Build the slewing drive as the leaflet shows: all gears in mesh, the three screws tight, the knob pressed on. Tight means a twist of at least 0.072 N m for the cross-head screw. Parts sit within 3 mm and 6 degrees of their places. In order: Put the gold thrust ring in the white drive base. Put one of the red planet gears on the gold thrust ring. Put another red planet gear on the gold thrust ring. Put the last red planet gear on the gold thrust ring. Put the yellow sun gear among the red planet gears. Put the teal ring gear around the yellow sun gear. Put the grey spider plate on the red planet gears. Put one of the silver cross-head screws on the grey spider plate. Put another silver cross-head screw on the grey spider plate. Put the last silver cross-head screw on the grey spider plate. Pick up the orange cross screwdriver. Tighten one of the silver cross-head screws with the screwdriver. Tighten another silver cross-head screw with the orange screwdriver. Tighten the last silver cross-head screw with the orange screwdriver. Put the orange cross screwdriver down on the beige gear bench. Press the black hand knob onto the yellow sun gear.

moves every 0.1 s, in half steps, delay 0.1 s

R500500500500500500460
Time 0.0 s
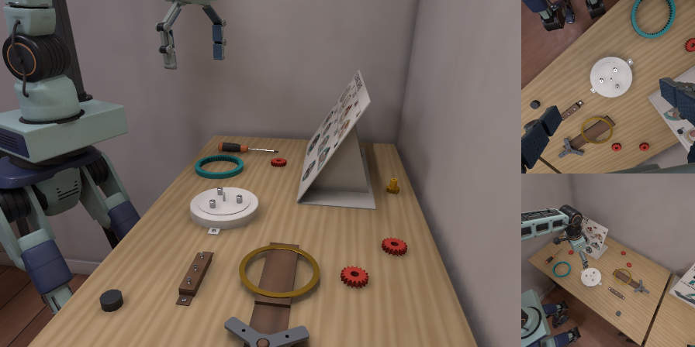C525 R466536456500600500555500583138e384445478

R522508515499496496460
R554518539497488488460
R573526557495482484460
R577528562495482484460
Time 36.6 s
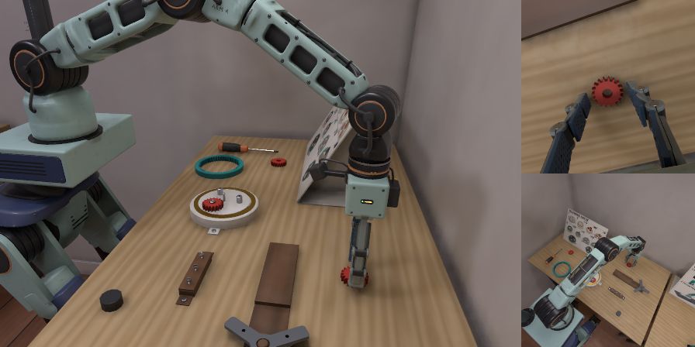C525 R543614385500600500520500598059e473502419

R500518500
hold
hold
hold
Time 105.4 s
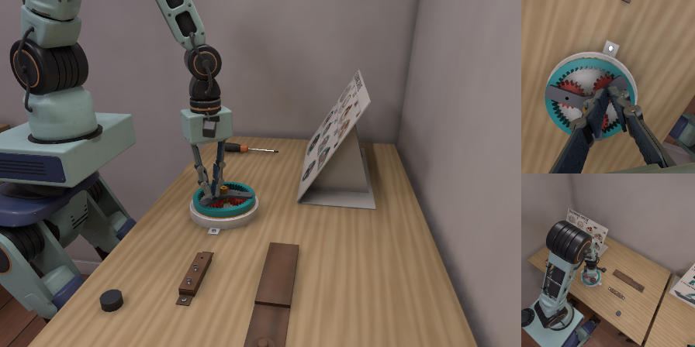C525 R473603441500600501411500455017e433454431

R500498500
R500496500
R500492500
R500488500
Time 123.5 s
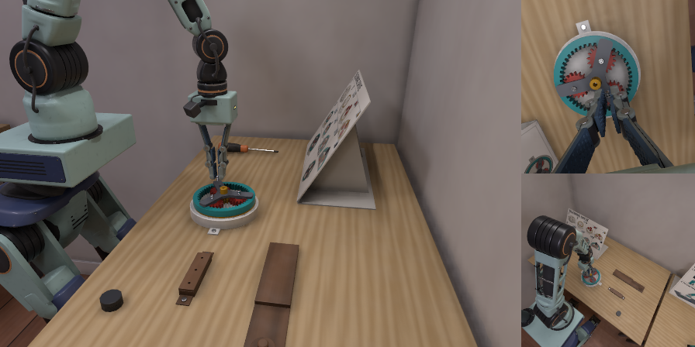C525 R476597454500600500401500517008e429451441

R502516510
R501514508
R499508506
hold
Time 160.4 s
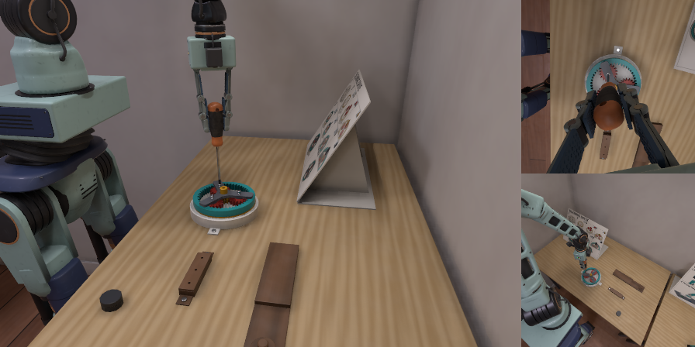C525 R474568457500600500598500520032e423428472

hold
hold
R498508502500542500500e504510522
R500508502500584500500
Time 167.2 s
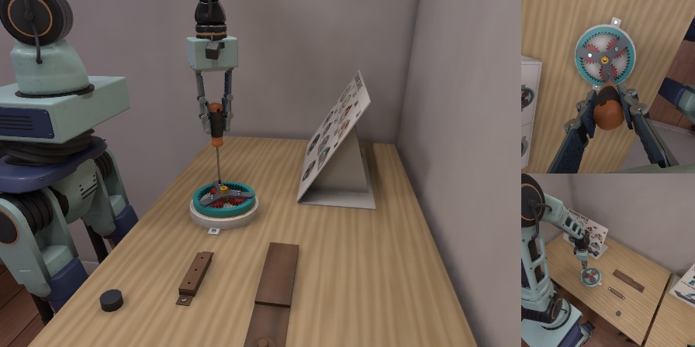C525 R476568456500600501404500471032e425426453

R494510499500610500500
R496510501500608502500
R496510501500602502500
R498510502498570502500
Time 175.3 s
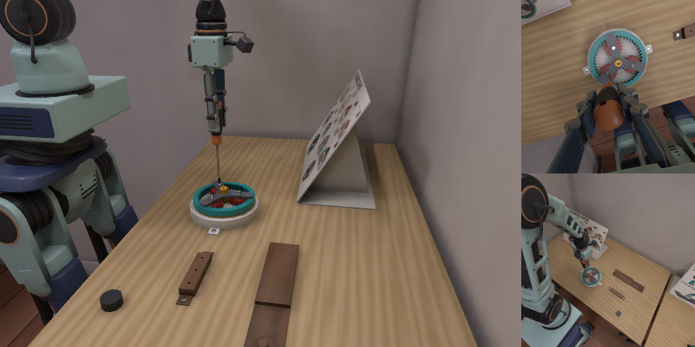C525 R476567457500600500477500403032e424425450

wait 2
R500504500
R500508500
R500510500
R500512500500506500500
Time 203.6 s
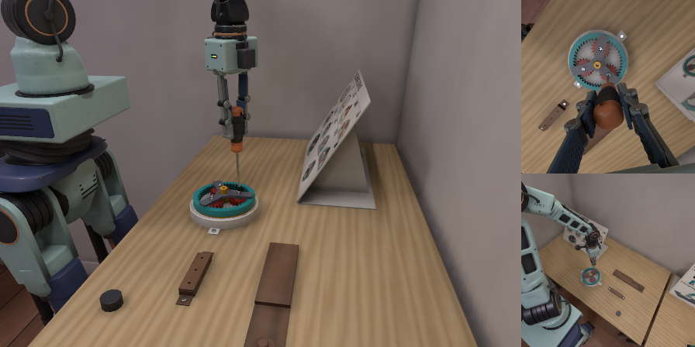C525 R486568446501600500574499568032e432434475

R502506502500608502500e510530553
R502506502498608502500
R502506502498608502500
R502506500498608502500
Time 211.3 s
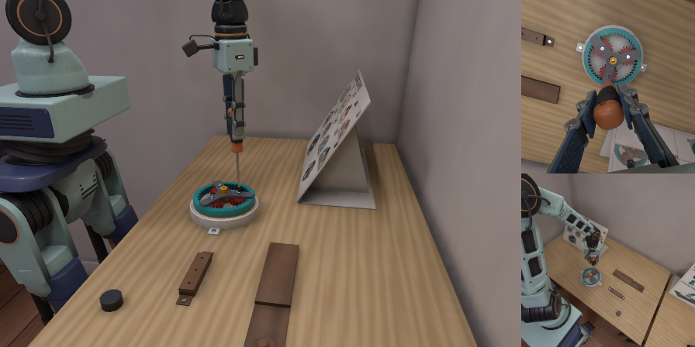C525 R486568445501600500471500596032e432431465

R501508506498608502500
R501506504500608502500
R499508504500608500500e506520546
R499508504500608500500
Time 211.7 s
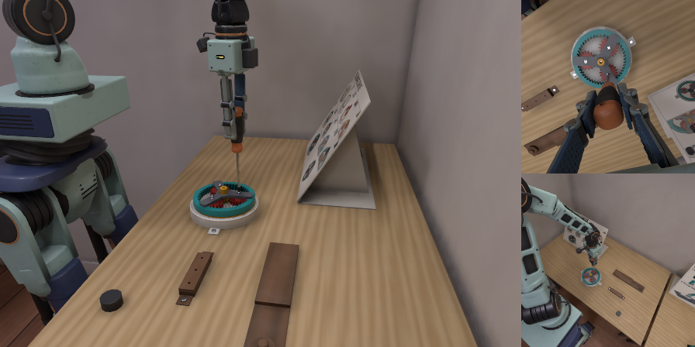C525 R486568446501600500550500587032e433433473

R503506504500608502500
R504506501500608502500e512532553
R504506501500608502500
R501506504498608500500
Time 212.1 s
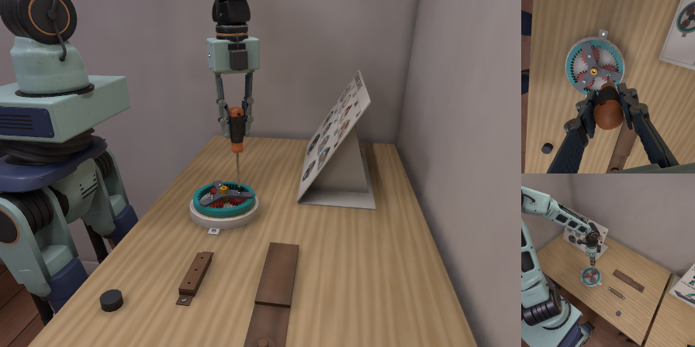C525 R486568447500600500597500524032e434438483

R500506502498608500500
R504506497500608502500e511542551
R504506497500608502500
R502506500498608502500
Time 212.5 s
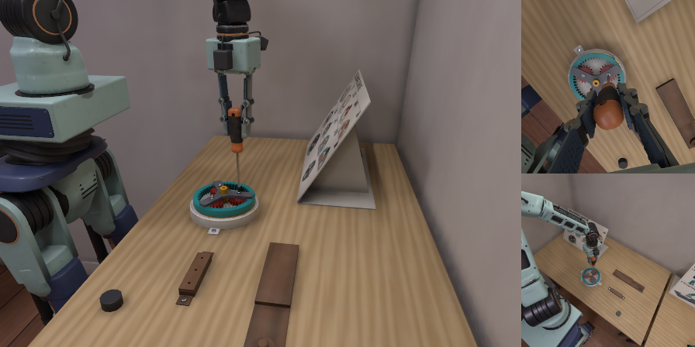C525 R487568447500600500584500445032e435445493

R502506498498608502500
R501506496500606502500e511546541
R499506496500608502500
R496506499498602500500e508554545
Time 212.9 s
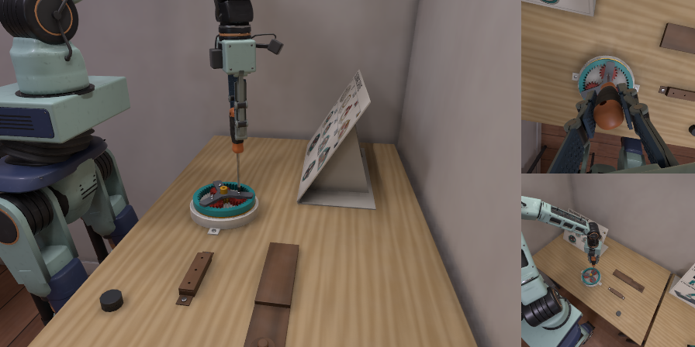C525 R488568447500600501519501402032e437453502

R496506501498568500500
R500506502498534502500
hold
hold
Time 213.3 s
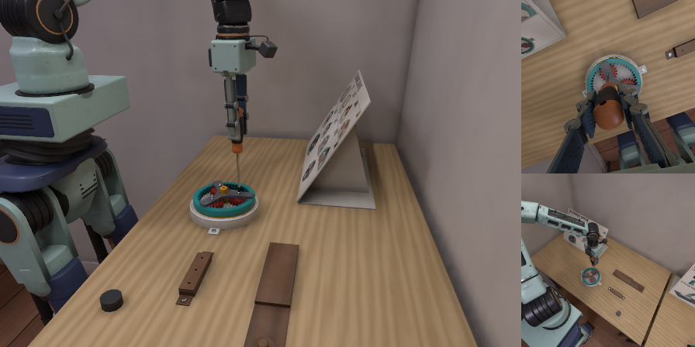C525 R488568447500600500467500406032e438460508

hold
R498502500
R498498500
R498494500
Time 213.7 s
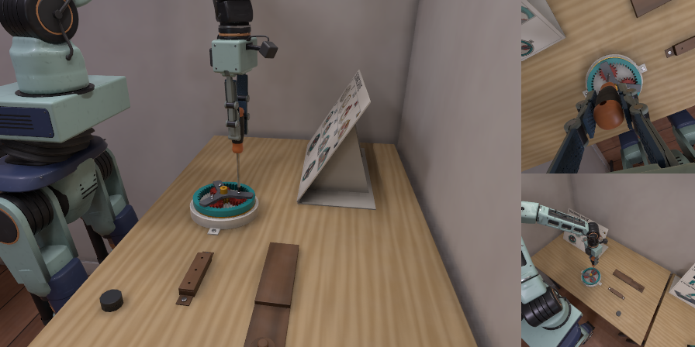C525 R489568447500600500466500406032e438460508

R498492500500494500500
R500494500500454500500e496488491
R500498502500412500500
R501500504500396500500
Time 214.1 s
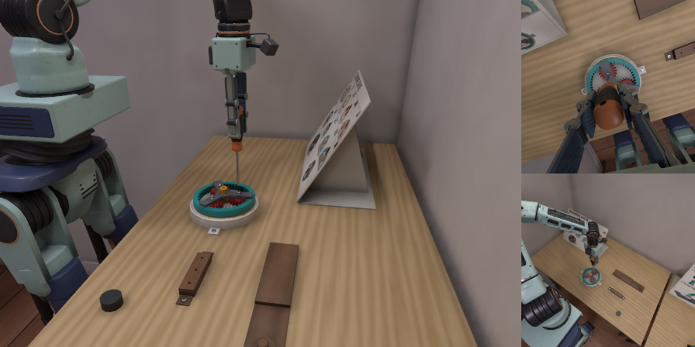C525 R488567447500600500480500402032e437459507

R501500504500392500500
R499498504500392500500e492460465
R499498504500392500500
R497500505500390500500
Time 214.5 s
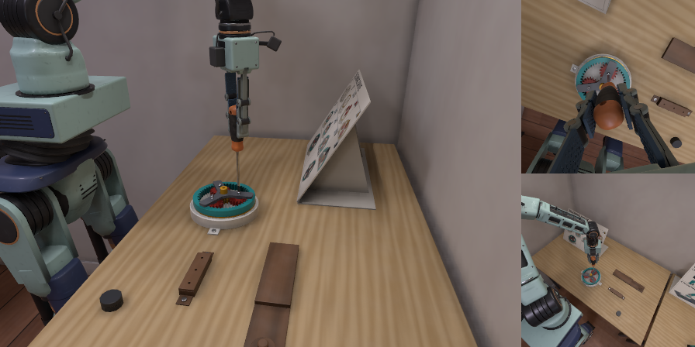C525 R487567448499600500557500418032e435450500

R496500501502392500500e492464457
R496498499502394500500
R496498501500392500500
R498498500500392500500
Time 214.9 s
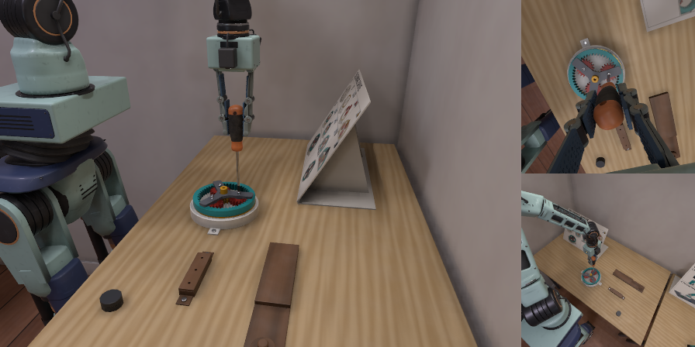C525 R486567447500600500599500487032e433442490

R496500501500392500500e496472454
R496500499500392500500
R496500499500390500500
R497498496500392500500e498482458
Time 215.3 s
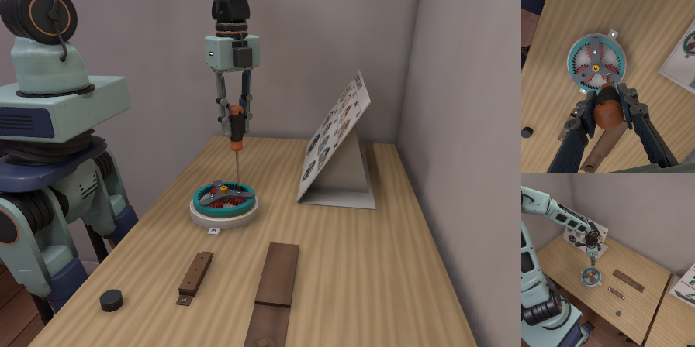C525 R486567447500600500577500564032e432435479

R499498496500390500500
R497500496500392500500
R499500496500392500500
R500498498500392500500e500492467
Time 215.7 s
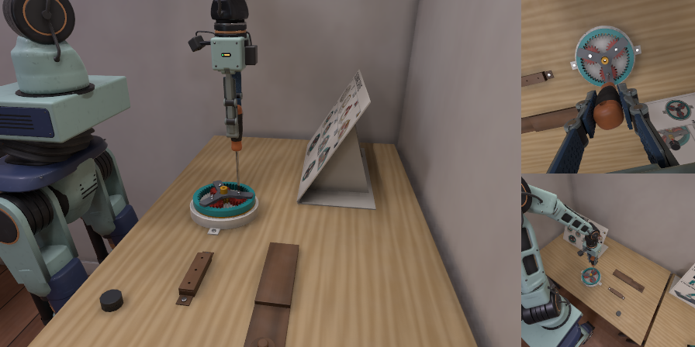C525 R486567445501600500504500600032e431431470

R502498498500392500500
R501500496500392500500
R503500495500390500500
R504500497500392500500e502498475
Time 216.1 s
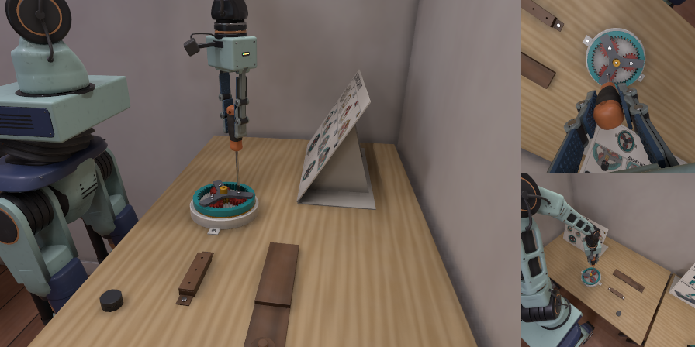C525 R487567445500600500429500570032e431429462

R504498499500392500500
R504498501500392500500
R506500497502392500500
R504500497502390500500
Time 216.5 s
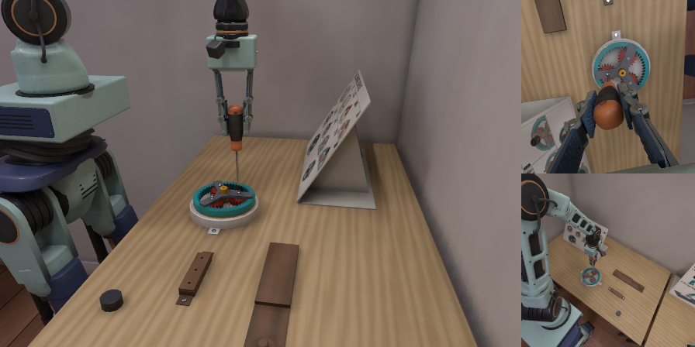C525 R488567445500600500400500495032e432429457

R505500503500392500500e499500484
R501500504500392498500
R503500504500396500500
R502498502500432500500
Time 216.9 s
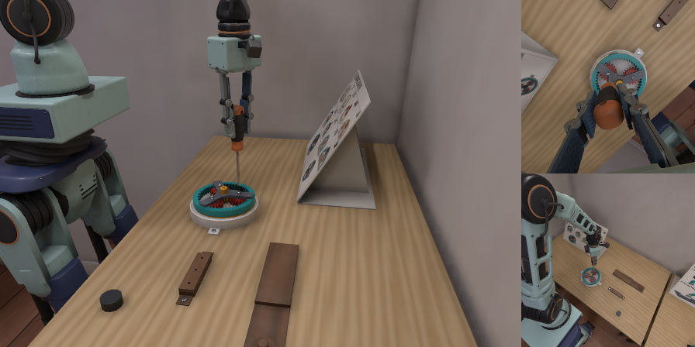C525 R488567447500600500437500423032e432429452

R500500502500470500500
R500500502500490500500
hold
R500500500
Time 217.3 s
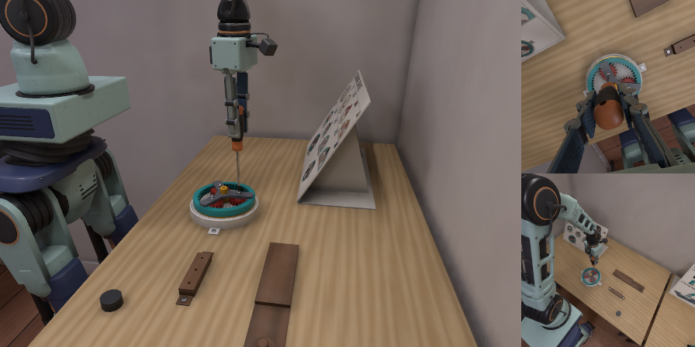C525 R488567447500600500465500406032e432429450

hold
hold
R500502500
R500506498
R500508498
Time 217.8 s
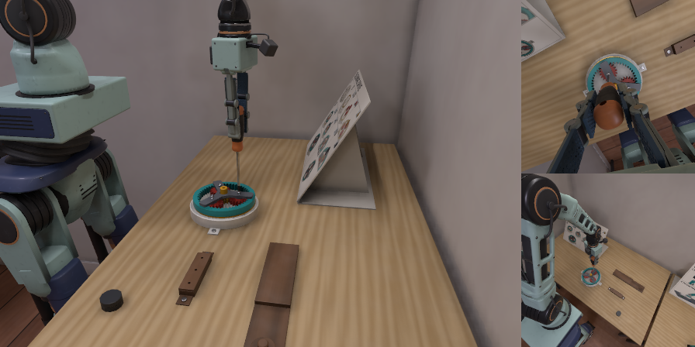C525 R489567447499600500465500406032e432429450

R500508500500502500500e506502491
R498508498500514500500
R498508498500534500500
R496508499500566500500
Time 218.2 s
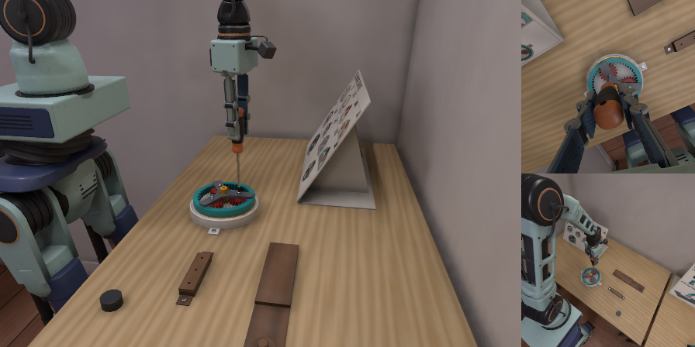C525 R488568447500600501458501409032e433429448

R497508496500592502500
R497508496500606502500
R496508501498610502500e506504531
R492508501498608500500
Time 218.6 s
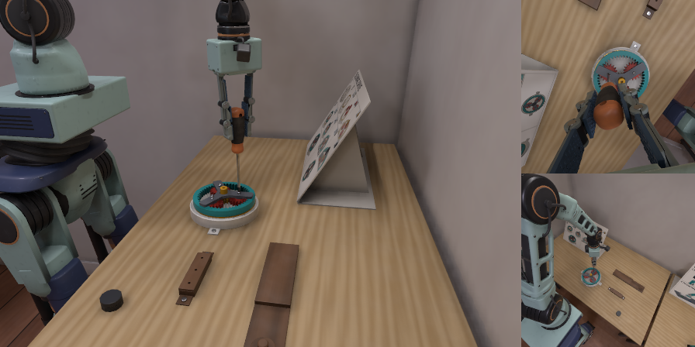C525 R489568445500600501410501457032e433429451

R492508499500606500500
R496508501500606502500e507508529
R498508500501608504500
R497508505498610502500
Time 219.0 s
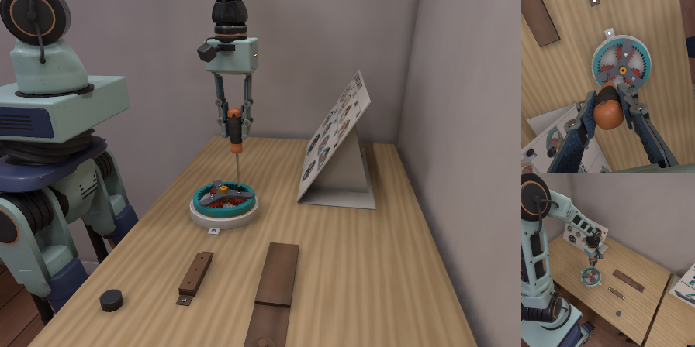C525 R488568445501600501407500536032e432429457

R496508501500608502500e504508536
R496508503500606502500
R499508506498608502500
R499508506498608502500
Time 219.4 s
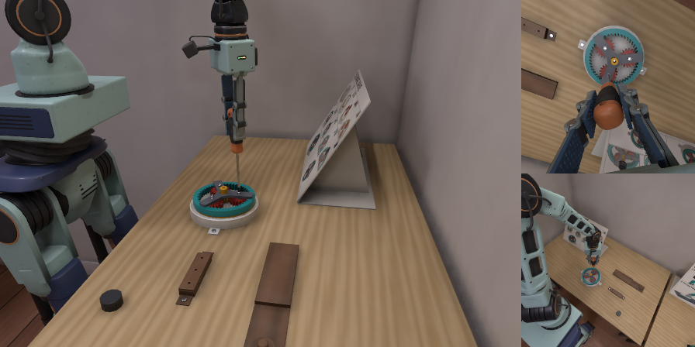C525 R487568445501600501462500592032e432430464

R497508505500608500500
R497508505500608500500e504514542
R501508504500608502500
R501508504500608502500
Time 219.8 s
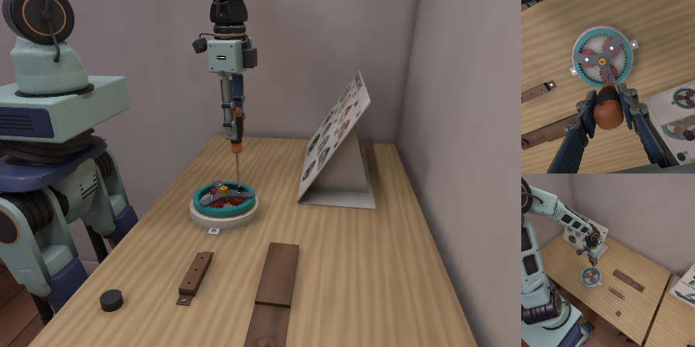C525 R486568446501600500541500591032e432432472

R503508504500608502500e507524550
R502506502500608502500
R502506502500608502500
R501506504498608500500e508532555
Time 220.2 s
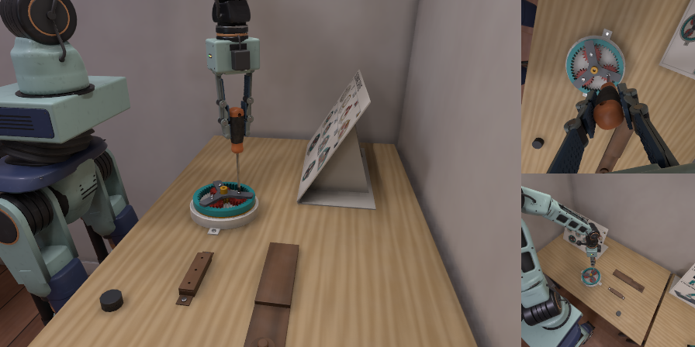C525 R486568447500600500594500533032e433437481

R500506502498608500500
R504506501498608502500
R504506497500608502500e513544550
R504506497500610502500
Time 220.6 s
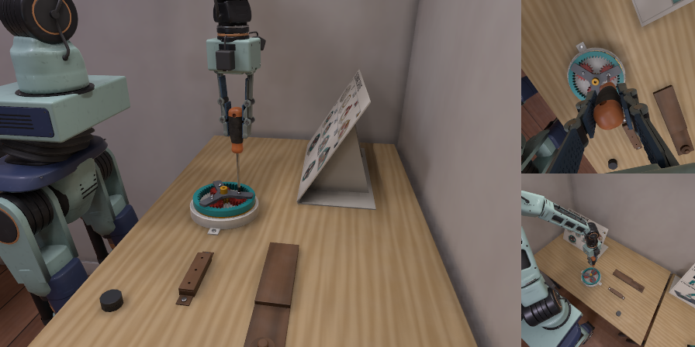C525 R487568448500600500589500455032e435443491

R504508499498608502500
R502508498498608502500
R498508498498608500500e506546544
R498508498498608500500
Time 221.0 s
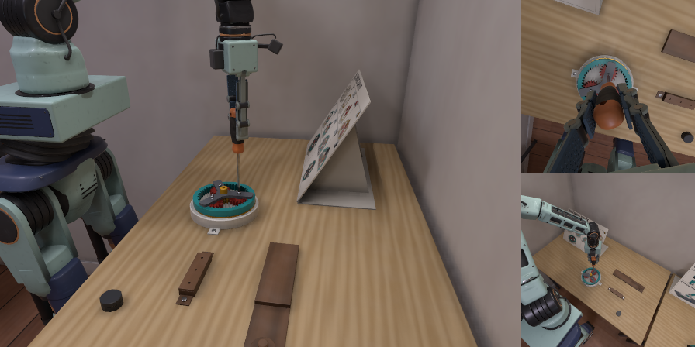C525 R488568447500600501528501404032e437451500

R500508498498602502500
R499508496500568502500e509542529
R500508498500532502500
R498508502498512500500
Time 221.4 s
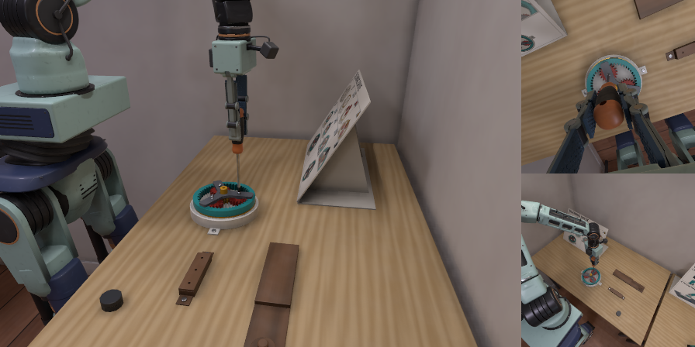C525 R488568446500600501468501405032e438459507

R498508502498504500500
hold
hold
R498502500
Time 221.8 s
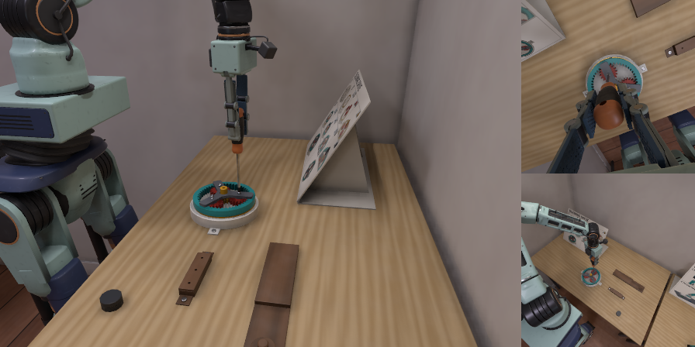C525 R488568447500600501465501406032e438461508

R498498500
R498494500e499506506
R500492500500492502500
R502496502500454502500
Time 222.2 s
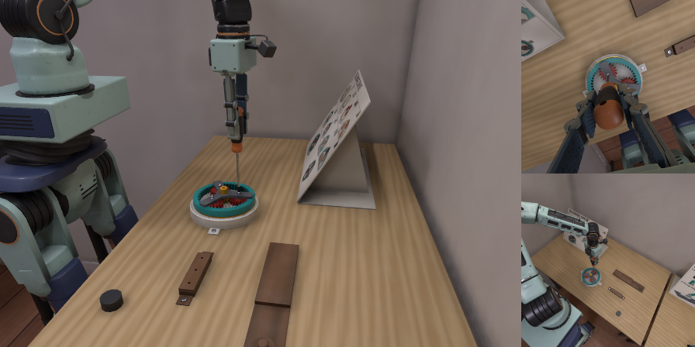C525 R488568447500600501466500406032e438461508

R500498502500414500500
R499498504500394498500
R497498505500390498500e488460470
R499500504500390500500
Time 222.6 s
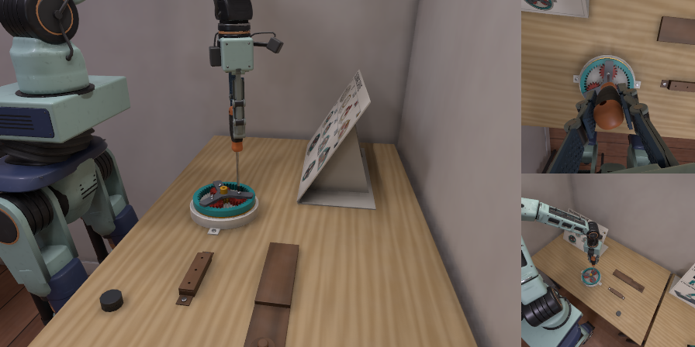C525 R487567447500600500529500404032e436454504

R498500502500392500500
R498498502500392500500
R496498503500390500500e492464457
R496500503500392500500
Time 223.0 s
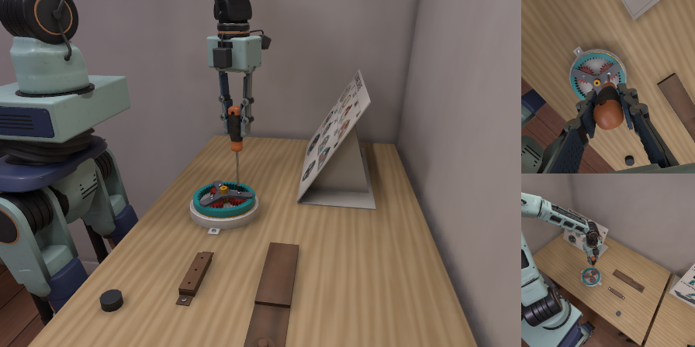C525 R486567448500600500590500457032e434446495

R496500501500392500500
R496498501500390500500e495468452
R496498501500390500500
R496500499500390500500
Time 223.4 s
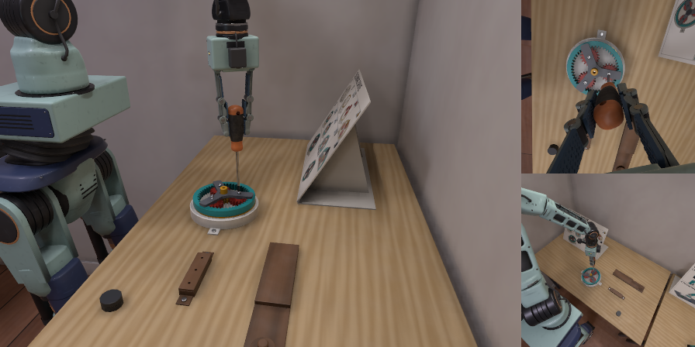C525 R486567447500600499593500538032e433438485

R495500497500392500500e498480454
R497498496500392500500
R497498496500390500500
R501500496500392502500
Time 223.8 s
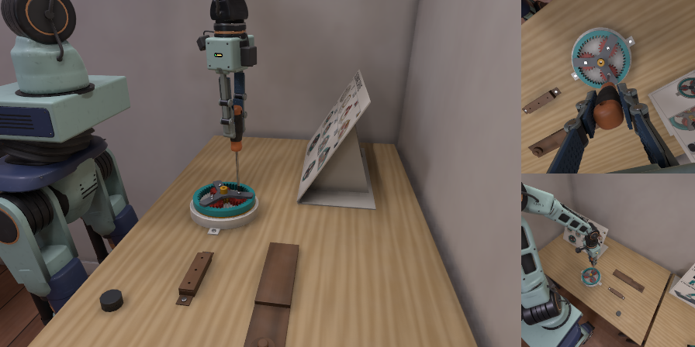C525 R486567446501600500534500594032e432433475

R499500496500392500500e500492465
R500500498500392500500
R502498498500392500500
R503498495500392500500
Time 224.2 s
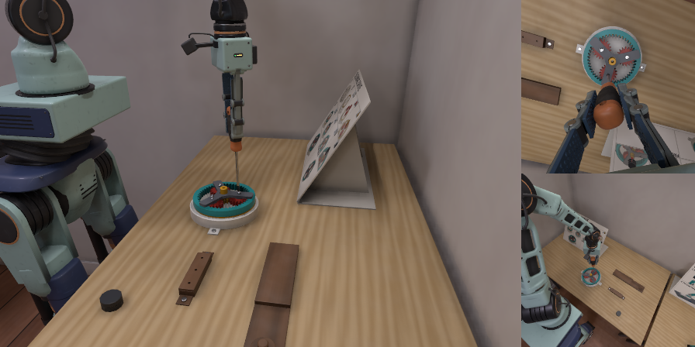C525 R486567445500600500454500589032e431430467

R504500497500390500500
R504500497500392500500e502498475
R504500499500392500500
R504500497502392500500
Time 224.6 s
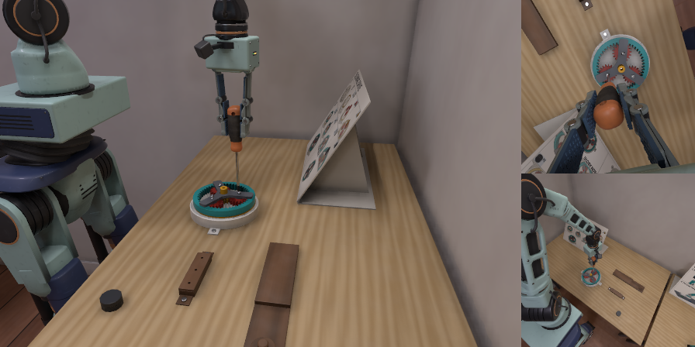C525 R488567445500600500404500526032e432429460

R506498497502390500500
R506498501500392500500e502498479
R501500504500392498500
R499500504500390498500
